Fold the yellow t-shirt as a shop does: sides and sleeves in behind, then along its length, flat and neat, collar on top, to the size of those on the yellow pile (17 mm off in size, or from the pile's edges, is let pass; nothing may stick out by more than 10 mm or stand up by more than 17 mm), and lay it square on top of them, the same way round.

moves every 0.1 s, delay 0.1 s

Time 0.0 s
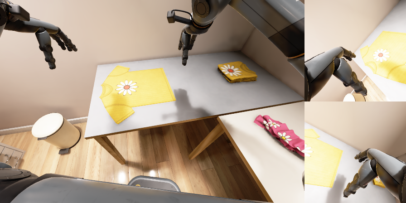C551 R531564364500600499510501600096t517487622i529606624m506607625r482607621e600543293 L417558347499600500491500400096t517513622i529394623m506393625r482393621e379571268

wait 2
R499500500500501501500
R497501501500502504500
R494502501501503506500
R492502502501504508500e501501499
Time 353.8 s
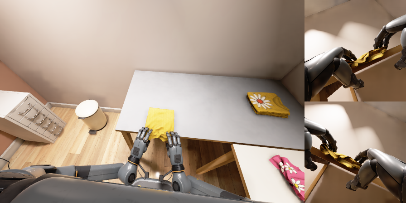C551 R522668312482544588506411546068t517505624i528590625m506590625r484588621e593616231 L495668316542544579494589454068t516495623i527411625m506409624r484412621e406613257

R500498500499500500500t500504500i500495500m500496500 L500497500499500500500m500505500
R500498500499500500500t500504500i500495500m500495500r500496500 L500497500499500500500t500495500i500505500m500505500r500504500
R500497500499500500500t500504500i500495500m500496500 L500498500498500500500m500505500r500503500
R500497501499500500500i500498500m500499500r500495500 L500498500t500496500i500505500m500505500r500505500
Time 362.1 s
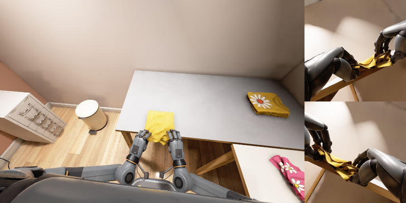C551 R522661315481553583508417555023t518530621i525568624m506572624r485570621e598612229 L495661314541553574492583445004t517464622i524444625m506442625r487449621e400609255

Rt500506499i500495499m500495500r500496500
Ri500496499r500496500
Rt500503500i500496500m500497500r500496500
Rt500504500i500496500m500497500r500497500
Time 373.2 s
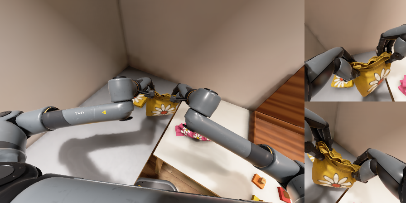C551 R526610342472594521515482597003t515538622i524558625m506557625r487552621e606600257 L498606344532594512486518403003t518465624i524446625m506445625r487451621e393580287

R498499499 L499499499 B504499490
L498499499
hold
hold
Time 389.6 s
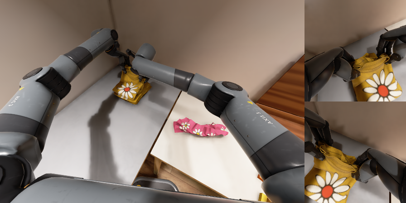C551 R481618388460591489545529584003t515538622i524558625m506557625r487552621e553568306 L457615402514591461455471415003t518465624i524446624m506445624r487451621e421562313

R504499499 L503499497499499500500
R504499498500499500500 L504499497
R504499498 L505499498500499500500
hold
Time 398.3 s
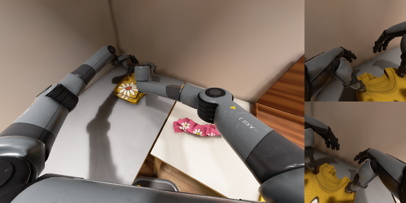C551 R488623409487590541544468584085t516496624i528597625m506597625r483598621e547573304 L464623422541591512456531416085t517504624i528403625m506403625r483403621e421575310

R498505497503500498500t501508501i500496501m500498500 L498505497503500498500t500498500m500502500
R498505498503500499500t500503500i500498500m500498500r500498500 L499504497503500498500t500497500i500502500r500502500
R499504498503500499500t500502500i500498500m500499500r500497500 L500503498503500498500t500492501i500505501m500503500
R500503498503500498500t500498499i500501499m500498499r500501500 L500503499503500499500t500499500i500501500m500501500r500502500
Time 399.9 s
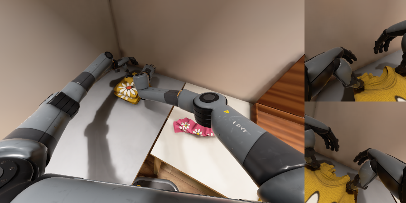C551 R488626409493584553541453579070t517504623i528590625m506591625r484589621e544576303 L464626424547584525459547422068t517495624i527411625m506410625r484410621e421582307

Rt500499500
L500500501
hold
hold
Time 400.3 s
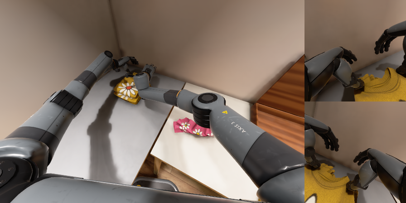C551 R488626410494584554541453578069t517504623i527589625m506590625r484589621e543576302 L465626425548584526459548422068t517496624i527411625m506410625r484411621e424581308

R500492499 L500493499
R500485498t500501500r500499500e509490505 L499487499
R501482497e511488506 L498484498t500498500i500502500m500501500
R500484496499500500500 L498485496499500501500t500499500i500501500r500501500
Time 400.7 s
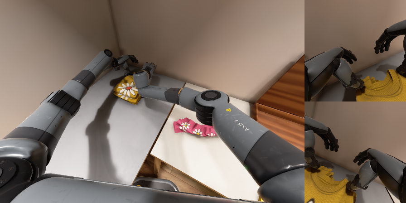C551 R488622410494584554541452578069t517504623i527589625m506590625r484589621e545574303 L465623425548584526459548422068t517495624i527411625m506411625r484411621e422581308

R500487496t500505500i500498500m500499500r500495500 L498486496t500498500i500502500
R501490496499500501500t500501500m500498500r500499500 L498487496499500500500t500494500i500504500m500503500e488494497
R501494495498500501500t500504500 L497489495499500500500t500500499i500501500m500501500r500501500
R501496495t499500500i500499500m500498500r500501500 L496489495498500501500t500496500i500503500m500502500r500502500
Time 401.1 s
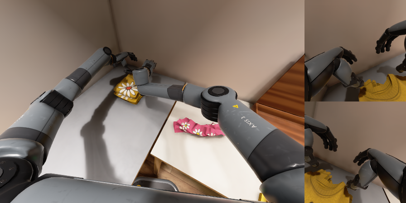C551 R489617408493584553541454579065t517507624i527588625m506588625r484586621e549571305 L464617423548584525459546421062t517492624i527415625m506413625r484411621e417579306

R501497494499499500500t499500500i500499500 L496490493497500501500t500502500i500499500
R502497493498498501500t500501500i500498500m500498500r500498500 L496489492497500501500t500499500i500501500m500502500r500503500
R503498491498497501500t501504500m500499500 L495491491497500502500t500501500i500499500r500502500
R504498490498496501500t501502500m500498500 L495490490497500502500t500498500i500502500m500503500r500503500
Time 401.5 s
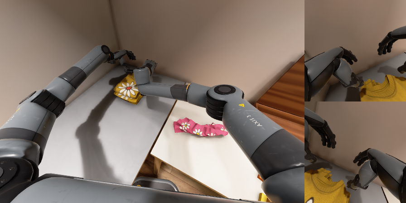C551 R489616405491586551540456581062t516508624i527586625m506586625r484586621e554571306 L462613420546586522459542419061t517492624i527415625m506414625r484414621e411577305

R505498490498495501500t500503500i500499500r500498500 L494490489496500502500t500496500i500503500m500501500
R505497489497495500500t500507500i500496500m500497500r500496500 L493491487495501502500t500498500m500502500r500502500
R505497487497494500500t500502500m500496500 L492491486495501503500t500498500r500502500
R505498487497493501500t500504500i500498500m500498500r500496500 L491491486495500503500t500493500i500504500m500503500r500504500
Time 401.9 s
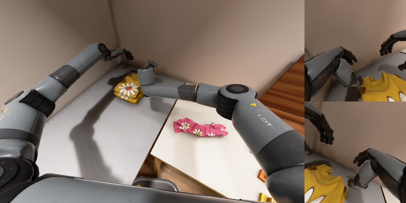C551 R491615400488587547534459585054t517513624i527583625m506584625r484583621e562570306 L459609415543589516457536417056t517489624i527418625m506416625r484416621e406574302

R506499486497493501500t500501500i500498500m500498500r500498500e522495498 L491492484494500503500t500497500i500503500m500504500
R507499485497493501500i500499500r500496500e523494497 L490492483494500503500t500496500i500503500m500502500r500505500
R507498484496492501500t500506500i500496500m500498500e525494495 L490492482493500503500t500499500i500502500m500502500r500502500
R508499483496491501500t500504500i500496500m500495500r500495500e525494494 L489493482493500503500t500496500i500505500m500505500r500505500
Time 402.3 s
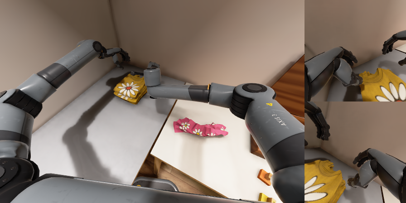C551 R494615394481589542525463590050t517515624i527581625m506582625r485579621e572568304 L454605408539592509456527414048t517485624i526421625m506419625r485421621e399570298

R509499483496490501500t500504500i500495500m500495500r500496500 L489494481493500504500
R509499482496490501500t500503500i500495500m500495500r500495500 L488494479492500504500t500496500i500505500m500505500r500505500
R509499481496490501500t500503500i500495500m500495500r500496500 L487495478491500504500t500496500i500504500m500505500r500504500
R509499480496490501500t500503500i499495500m500495500r500494500 L487495478491501504500t500496500i500505500m500505500r500505500
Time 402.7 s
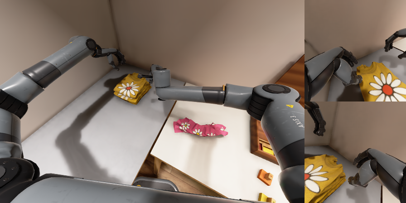C551 R497614386475591533512469594040t517520624i526575625m506576625r485574621e583566301 L449603399534594499455515412039t517481624i526426625m506425625r485426621e394566294

R509499480495489501500t500504500i499494500m500495500 L487496477491501505500t500496500i500505500m500505500r500505500e489487490
R509499481495489501500t500504500m500495500 L488497478492500505500t500496500m500505500e490486492
R506499488497493501500t499500500i500499500m500499500 L492498486495500503500i500501500m500501500
Rt500505499i500496499m500498499 Lt500492498i500504499m500503499
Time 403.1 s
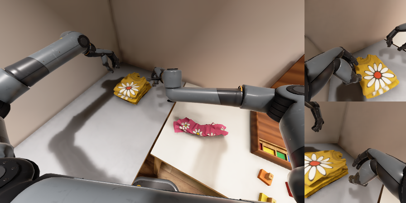C551 R501614378469592524498475597029t517524624i526569625m506570625r485569621e593562297 L444601389527595487455501411029t517476624i525431625m506431625r485431621e389560290

R500501500t500502500i500499500m500498500 Lt500498500i500501500m500501500
Rt500504500i500497500m500498500
Rt501508498i500495499m500497499
Rt500499500i500501500m500499500 Lt500501500i500499500
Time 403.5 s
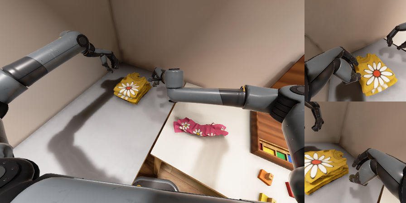C551 R501614377469592523497475597024t517527623i525567625m506568625r485569621e594562296 L443601389527595486454500411025t517474624i525433624m506432625r485431621e389560289

Ri500502500m500501500
Rm500501501 L500499499
hold
L500500500
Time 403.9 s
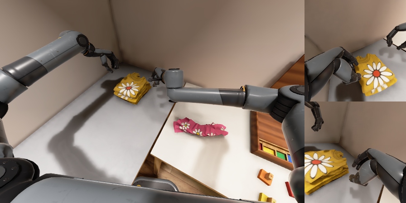C551 R501614377469592523497475597026t517526623i525568624m506568625r485569621e594562296 L443601388527595486454500411026t517474623i525432624m506432625r485431621e389559290

hold
hold
R493500506502504499500t500498500i500502500m500502500r500501500 L505504506503500498500t500502500i500498500m500498500r500498500
R486500511503509499500t500497500i500503500m500503500r500502500e480504511 L509509513505500497500t500503500i500497500m500497500
R482501513504510499500t500497500i500504500m500504500r500503500 L509512516506500497500t500504500i500497500m500496500r500497500
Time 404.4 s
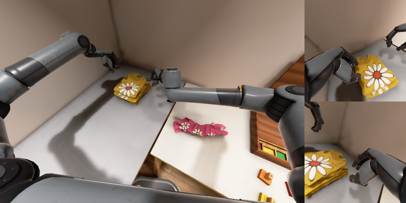C551 R499614379470592525501474596028t517525623i526569624m506569625r485569621e592563297 L445602391529595489454504411027t517475623i526431624m506431625r485431621e389560290

R483501514504510499500m500502500 L509511516507500496500
R485502512504509500500t500497500i500503500m500503500r500503500 L509511514507500496500t500503500i500497500m500497500r500497500
R486502511504509500500t500497500 L509510513507499497500
R486502511503509499500t500496500i500503500m500503500r500503500 L509510513506499497500t500503500i500497500m500497500r500497500
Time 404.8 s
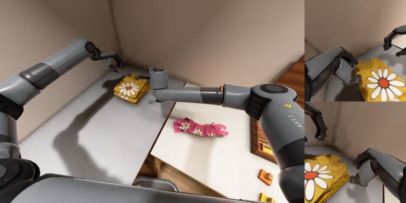C551 R492614385475591534515468594034t517522623i526573625m506573625r485573621e582566302 L449607397534594498455514412035t517479623i526428624m506427625r485427621e392565293

R486502511503508499500 L507511513506500497500
R488503511503507500500t500497500i500503500m500503500r500503500 L507511512506500497500t500504500i500497500m500497500r500497500
R489503510503507500500 L507510510506500497500t500502500
R490502509503507499500t500497500i500503500m500503500r500503500 L507509509505500498500t500503500i500497500m500497500r500497500
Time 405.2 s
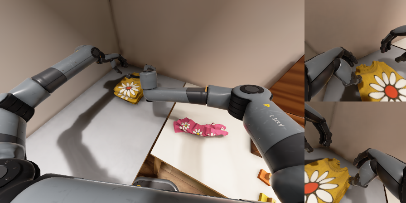C551 R487616390480589541525465590041t517518623i526576625m506576625r485576621e571569304 L453612403538592506456524414041t517482623i526425625m506424625r485424621e396570294

R491503508503506499500 L506510508505500498500
R492504508503505499500t500497500i500503500m500503500r500503500 L505510508505500498500t500504500i500497500m500497500r500497500
R493504507502505500500 L503510507504499498500t500502500
R494503506502504500500t500497500i500503500m500503499r500503500e484500501 L503510505503499498500t500503500i500497500m500497500r500497500
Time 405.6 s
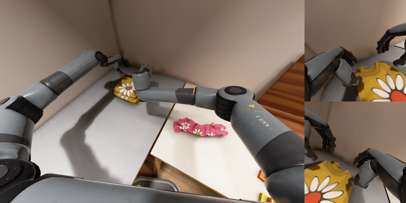C551 R483617394485588546533461586047t517515623i526579625m506579625r485579621e561571305 L455616407541590513456531416047t517485623i526422625m506421625r485421621e398574296

R496503505502504500500 L503510504503500498500
R497504504501503499500t500497500i500502500m500502500r500503500 L503509503504500498500t500503500i500497500m500498500r500497500
R497506504501503499500i500502500m500502500 L502509503503500498500
R497507504501503500500t500497500i500502500m500502500r500503500 L502509503503500499500t500503500i500498500m500498500r500498500
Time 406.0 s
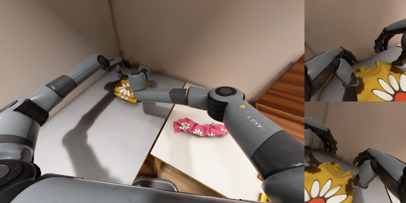C551 R481619396488587548537459583052t517512623i527581625m506581624r484581621e555572305 L456621409543589517458537417052t517488623i527419625m506419625r484418621e401578296

R498508504501502500500i500502500m500502500 L502510502503500499500r500498500
R499510503501502499500t500498500i500502500m500502500r500502500 L501510502502500499500t500502500i500498500m500497500r500498500
R499510503501502499500t500498500i500502500m500502500r500502500 L502508502502500499500t500502500i500498500r500498500
R498511503501502500500i500502500m500502500 L501508501502500499500i500498500m500498500r500498500
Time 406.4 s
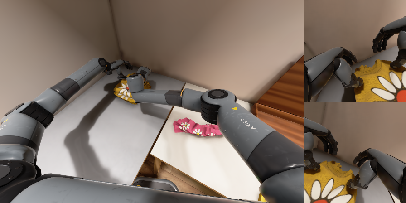C551 R480623398491586550540458581057t516510623i527583625m506584624r484584621e550574304 L457625410545587520458540419057t516490624i527417625m506416625r484416621e403581296

R499512503t500498500i500502500m500502500r500502500 L500509501502500499500t500502500i500498500m500498500r500498500
R500512502501501500500 L501509501502500499500
R500511502 L501508500
R500508501 L500504500
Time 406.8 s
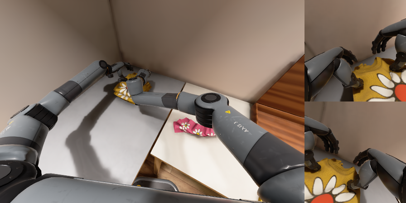C551 R480628399492586551541457580061t516508623i527585625m506586624r484586621e546577303 L457628410546586522459543420061t516492624i527415625m506414625r484414621e404584296

Rt501499500 L500501500
Lt500501500
hold
Rt500498500 Lt501501500
Lt501501500
R500500500 L500500501
Lt500501500
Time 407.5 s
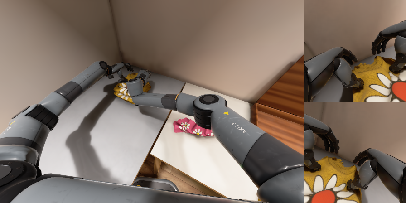C551 R480629399492586551541457580061t517508623i527586625m506586624r484586621e545578302 L457629410546586523459543420061t517492624i527415625m506414625r484414621e405585296

Rt500498500
Lt500501500
hold
Rt500497500
L500501501
R501501501 L500501502
R501501502 L501501502
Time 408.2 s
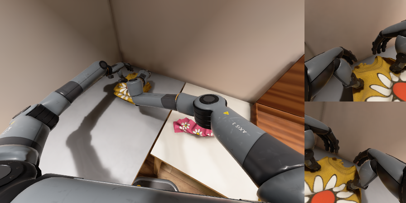C551 R480629399492586551541457580062t517507623i527586625m506586624r484586621e545578302 L457629411546586523459543420062t517493624i527415625m506414625r484414621e405585296

R501501503 L501501502t499501500
R501501503 L502501503
R501501503 L502501504t499500500
R502501503t499500501 L502501504
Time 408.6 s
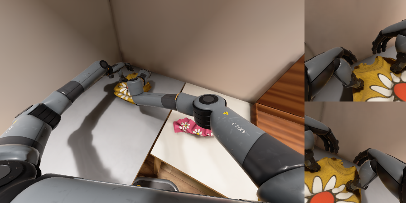C551 R481629400492586551541457580064t517505623i527586625m506586624r484586621e544578302 L458629412546586523459543420063t517494624i527415625m506414625r484414621e407585297

R502501503t499501501 L502501503
R503501504 L502500503
R503502504t499503500 L502500504t500499500
R504502505 L502501505
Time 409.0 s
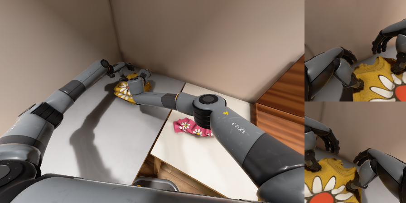C551 R481629401491586550541457580064t517505624i527586625m506586624r484586621e544578303 L458630413546586523459543420063t516494624i527415625m506414625r484414621e408585299

R504502505 L502501505
R504502505t499502500 L502501504t500499500
R504501504 L502500504
R503501504t499502499 L502500504
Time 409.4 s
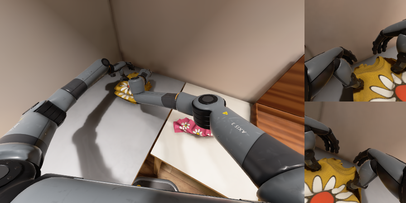C551 R482629403491586550541457580063t517507624i527586625m506586624r484586621e544578302 L459630415546586522459543420063t517493624i527415625m506414625r484414621e410584300

R503501503 Lt500499500
hold
Lt500499500
hold
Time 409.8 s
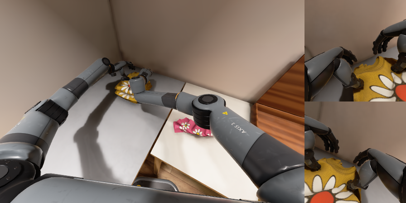C551 R483629404492586551541457580061t517508623i527586625m506586624r484586621e544578302 L460630416546586523459543420062t517493624i527415625m506414625r484414621e411584301

R500500500 L500499500
R500493500e502494503 L500493500t500499500e494495500
R500485499e506490505 L500486499501500499500e491493499
R500482498501500499500t500500501e507491505 L499482498
R499482497 L499483497
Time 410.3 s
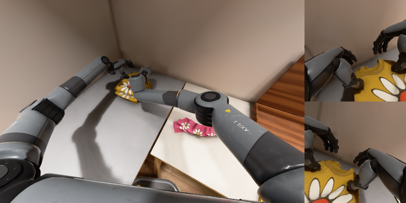C551 R483625403492586551541456580061t516508623i527586625m506586624r484586621e545575303 L460626415547585523459544420061t517492624i527415625m506414625r484414621e409582300

R499485497t501499500 L498486496501500500500t500501500
R498489496501500499500 L498489496
R497493493502500499500 L497493493501500499500
R496494490502500499500 L495495490502500499500
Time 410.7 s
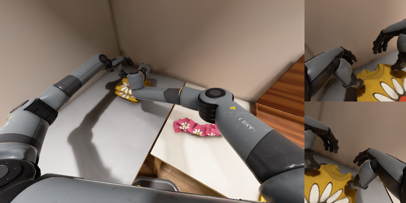C551 R482620402493585552541455579062t517508623i527586625m506586624r484586621e548573304 L459620414547585524459545421062t517493624i527415625m506414625r484414621e405580299

R493496485503500499500 L493496485503500498500
R491496481503500498500 L491496481504500498500t500499500
R490497477504500498500e502500500 L488497477504500498500
R489497475504500498500e501500500 L487498475504500498500
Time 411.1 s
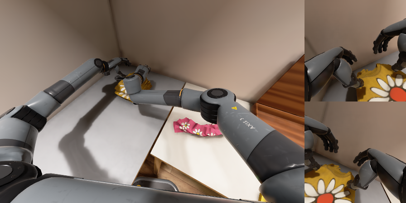C551 R479618395495583556540450577062t517507623i527586625m506586624r484586621e549573304 L455618407548583529460550423062t517493624i527414625m506414625r484414621e399581292

R488498473505500497500e497502500 L487498473504501497500
R487499473505500497500t500501500r500499500 L487498472505501497500m500501500
R488499474505500497500 L487498473505500497500
R489499475504500497500 L488499475505500497500
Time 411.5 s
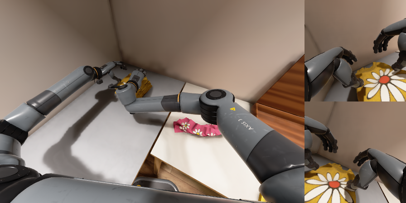C551 R474617384498578562538443573062t517508623i527586625m506586624r484586621e549574304 L450617396551579534462557427061t517492624i527414625m506414625r484414621e390583280

R489500477504500498500 L489500478504501497500
R491501481505500498500i500499500m500499500 L491501481504501497500t500499500i500501500r500501500
R493502485504500498500 L493502485504500498500e497509481
R493502487504500498500t500501500 L494503487504500498500e499509484
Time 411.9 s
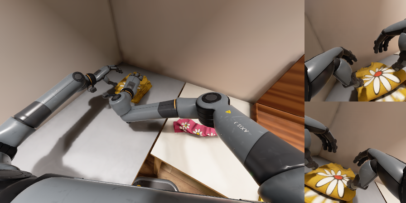C551 R470617375500574567536437569061t517508623i527585625m506586624r484585621e547576303 L445617387555574540465563431061t517492624i527415625m506415625r484414621e386587269

R494505488504500497500 L495504488504501498500
R495508489504501497500r500499500e491503497 L495508489504501498500t500499500i500501500
R495510489504500498500e492504497 L494509490504500497500m500501500
R496510490504500498500t500501500e493506496 L494511490504500497500r500501500
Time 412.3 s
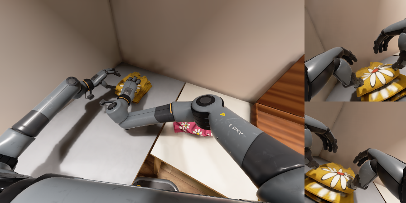C551 R468619370503570572534432565060t517509623i527585625m506585624r484585621e544578302 L443619382557570544466568435060t517491624i527416625m506415625r484415621e387592262

R496513491504500498500i500499500m500499500e491507495 L496512491504500498500
R496514492504500498500 L497514492503500498500r500501500
R496515493504500498500i500499500 L497515493503500498500t500499500m500501500
R497515494503500498500 L498515495504500498500
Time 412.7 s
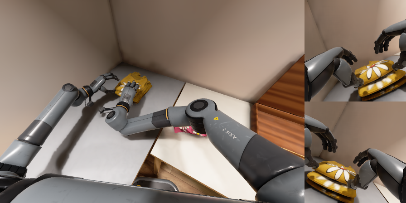C551 R466624366505565576531427560059t517509623i527584625m506584624r484584621e540581300 L441625378559565548469573439059t517491624i527416625m506416625r484416621e391600256

R499510496502500499500e496510494 L498510497
Re500506497
R500500500
hold
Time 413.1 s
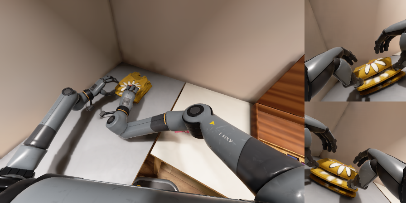C551 R466628365506563578531425558058t517509623i527584625m506584624r484584621e538585297 L440628377560563550470575441058t517490624i527416625m506416625r484416621e395605254

hold
R501503501501500499500 L501502501501500499500
R502505502502500499500e499507496 L502505501502500499500
R502506503502500499500e499510494 L502506502502500499500
R502505504502500499500e499508495 L501505503502500499500
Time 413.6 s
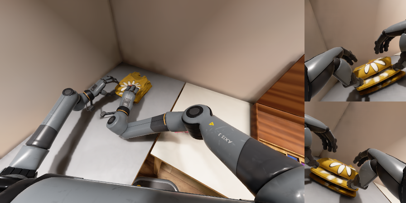C551 R466629365506562579530424557058t517509623i527584625m506584624r484584621e538586297 L441629377560562550470576442058t517490624i527416625m506416625r484416621e397607254

R502504504502500499500e499505497 L501504503502500499500
R502503504 L501503503502500499500
R503502505501500499500 L502501504
R503501505 L503500504501500499500
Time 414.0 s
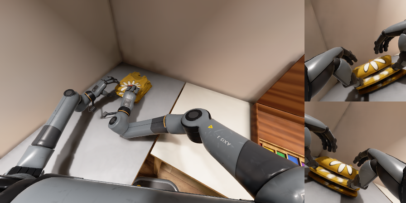C551 R467630367507560580529422556058t517509623i527584625m506584624r484584621e537588295 L441630379561559552471578445058t517490624i527416625m506416625r484416621e400609255

R503500506501500500500 L503500505
R504500506501500500500 L503500505501500500500
R504500507 L503500506501500500500
R504500508501500500500t500501500 L503500506
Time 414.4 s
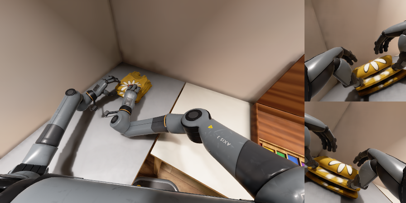C551 R468631369508558581528421554058t517509623i527584625m506584624r484584621e537588295 L442630381562558553472579446058t517490624i527416625m506416625r484416621e402610257

L502500504
R501500502
Rt499501501
hold
hold
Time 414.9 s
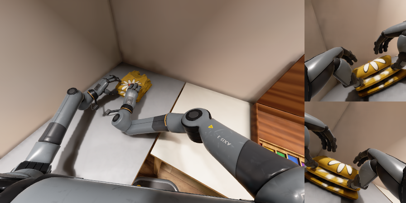C551 R469631372508558581528421554058t517510624i527584625m506584624r484584621e538588295 L443630382562558553472579446058t517490624i527416625m506416625r484416621e403610259

R500498500t500501500 L500498500
R500495499 L500496500
R500494499 L500496499
R500496500t500499499 L500497499
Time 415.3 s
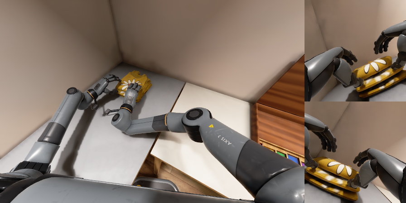C551 R469629371508558581528421554057t516511624i527584625m506584624r484584621e538588296 L443629382562558553472579446058t517490624i527416625m506416625r484416621e402610259

R501498502 L501498501
R502499504 L502500503
R503500505 L502501504
R503501506 L502501504
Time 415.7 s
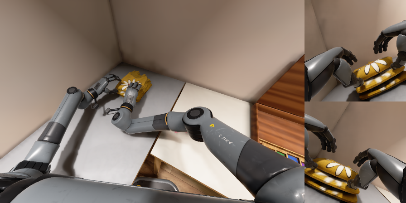C551 R469628373508558581528421554058t516510623i527584625m506584624r484584621e538587296 L443629383562558553472579446058t517490624i527416625m506416625r484416621e402610259

R502502504 L502502503
R501504501 L501503502
R500505500t501500501 L500504501
R501505501t500498501 L500504500e500499501
